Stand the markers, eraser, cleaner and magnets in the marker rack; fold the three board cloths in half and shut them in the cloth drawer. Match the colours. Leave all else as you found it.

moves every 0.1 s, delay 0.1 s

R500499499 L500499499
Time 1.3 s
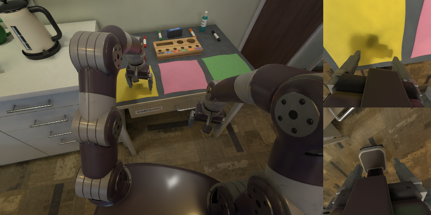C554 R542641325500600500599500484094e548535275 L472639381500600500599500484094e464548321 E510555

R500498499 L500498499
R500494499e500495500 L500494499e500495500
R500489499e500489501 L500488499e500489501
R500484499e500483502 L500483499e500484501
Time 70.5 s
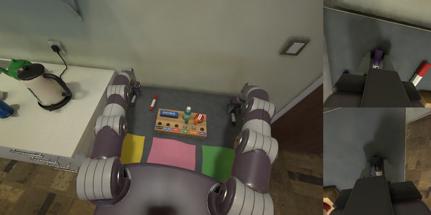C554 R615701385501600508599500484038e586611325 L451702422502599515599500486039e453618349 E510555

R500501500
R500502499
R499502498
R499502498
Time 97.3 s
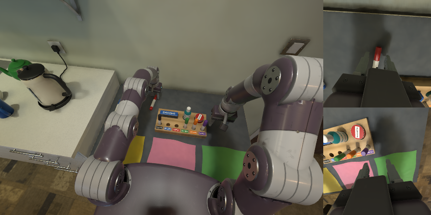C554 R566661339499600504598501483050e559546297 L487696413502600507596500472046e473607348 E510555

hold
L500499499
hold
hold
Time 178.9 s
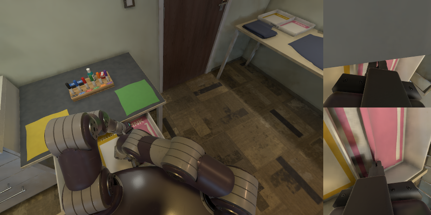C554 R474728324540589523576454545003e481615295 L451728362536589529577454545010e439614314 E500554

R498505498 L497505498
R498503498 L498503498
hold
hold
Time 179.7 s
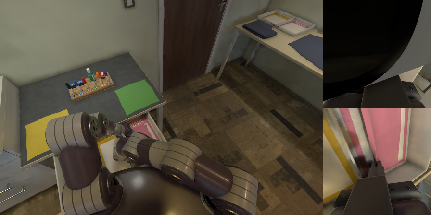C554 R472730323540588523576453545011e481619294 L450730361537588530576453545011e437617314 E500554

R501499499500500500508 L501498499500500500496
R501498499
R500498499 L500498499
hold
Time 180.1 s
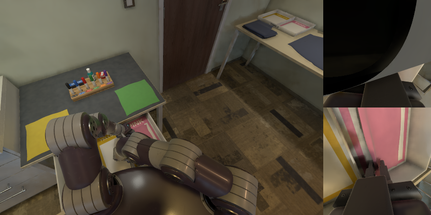C554 R472730323540588523576453545019e481619294 L450730361537588530576453545019e437617313 E500554

R500499499500500500507 L501499499500500500507
R500498499 L501498499
R500497499500500501500 L499497499500500501506
R499495498499500503500 L498495498499500502500
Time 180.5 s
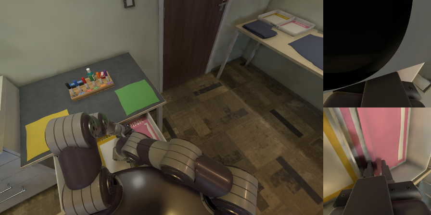C554 R472729323540588523576453545026e480619294 L450730361537588530576453545028e437617313 E500554

R497493497498500504500 L497493497497500503500
R496490496497500505500 L497490497496500504500
R496487496497500505504 L496487497496500505500
R497483497497500505500 L497483496496501506500
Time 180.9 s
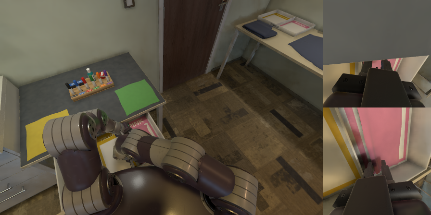C554 R470726322535592520579460547027e481614294 L448726360532591526578459547028e438613315 E500554

R498479498497501506504 L498479497496501506506
R500475499497501506500 L500474499496500505500
R500471500497500505510 L501471500496500505509
R501467501496500505500 L502467502496501505500
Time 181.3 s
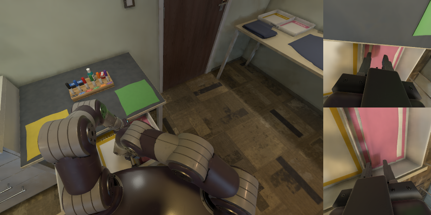C554 R469717321527595516582469548044e483603296 L447717360525594521581468548044e439602317 E500554

R501465504496500505508 L503464503496501505508
R501464507497500505500 L502463506495500505500
R501466510497500505500 L501466509495500505503
R498470516496501505500 L499469517495501506500
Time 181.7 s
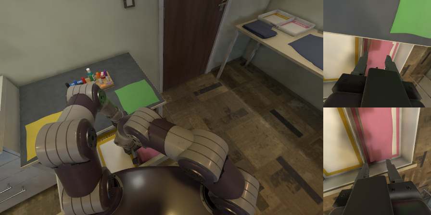C554 R469702324519598512584478549052e488588298 L447702362518597516584477550055e442587321 E500554

R495476523496501506500 L497474524495501506500
R493482528496501506500 L494482529495501506500
R491486532496501506505 L493487532495501506500
R490492534497501506500 L491492533496501506500
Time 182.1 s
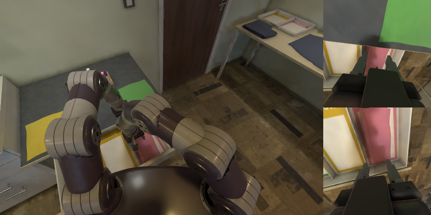C554 R466693334510599506586489549052e493580303 L445693373510599508586487550055e444579327 E500554

R490497534498501505497 L490496533497500505500
R489500533498500505500 L490499533497500505500
R490501530498500504500 L491500530497501504500
R493500523499500503500 L493499523498501503500
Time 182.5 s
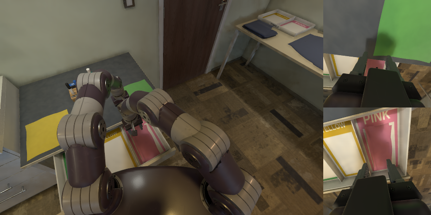C554 R461692348503600501587497549054e496585312 L440692387503600502587497550055e445586333 E500554

R496499514500501503500 L496499515
L499498507501500501500
R501499500
R501499499500500500500
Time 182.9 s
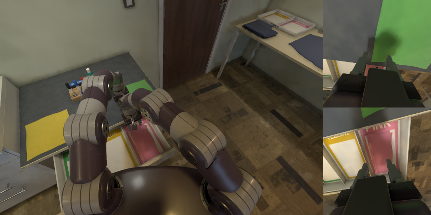C554 R460692354500600500587500549054e496589315 L438692393500600501587499549055e444593336 E500554

hold
hold
hold
B507499500
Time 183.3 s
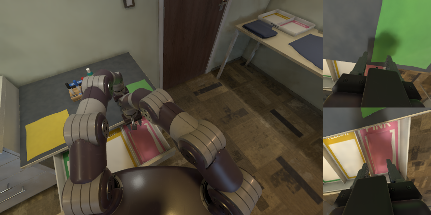C554 R460692354500600500587500549054e496589315 L439692393500600501587499549055e445593336 E500554

B518498500
B531497500
B542496500
B550495500
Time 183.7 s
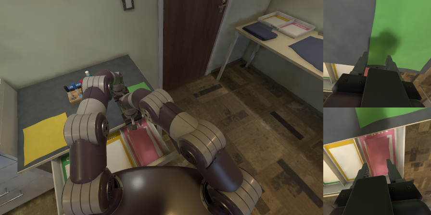C554 R460692355500600500587500549054e496590315 L439691394500600502587499549055e444593336 E500554

B555495500
B556495499
B553495499
B548495500
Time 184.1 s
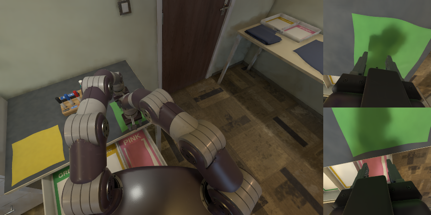C554 R460692354500600500587500549054e496589312 L439692393500600501587499549055e444593333 E500554

B539496500
B529497500
B516498500
hold
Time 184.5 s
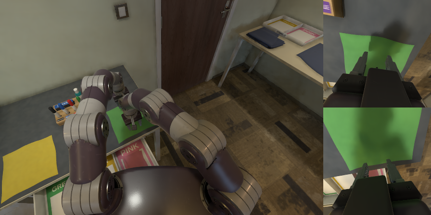C554 R460692353500600500587500549054e496589313 L438692392500600501587499549055e444592333 E500554

hold
hold
hold
hold
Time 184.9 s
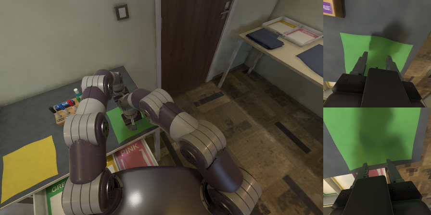C554 R460692354500600500587500549054e496589316 L438691393501600501587499549055e445592337 E500554

hold
hold
hold
R501502499 L500501499
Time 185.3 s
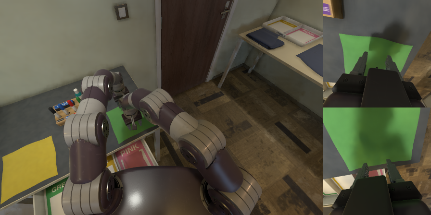C554 R460692354500600500587500549054e496589315 L439692393500600501587499549055e445593336 E500554

R500505501 L500505501
R500510503 L499511502
R500514503500499500500 L497514502
R499515502 L497515501
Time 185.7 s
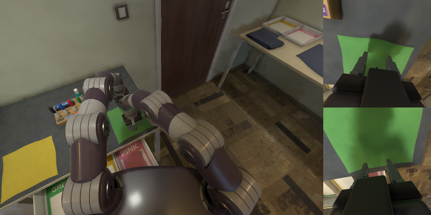C554 R459696355500600500587500549054e496592316 L438695394501600501587499549055e444596337 E500554

R499514500 L498514500500500501500
R500511499 L500512500
R501508499 L501509500
R500505500 L501505499
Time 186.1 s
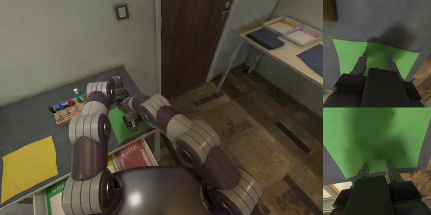C554 R459701355500600500587500549054e495598317 L437702394500600500587500549055e444602338 E500554

R500502500 L500502499
R501500499
hold
hold
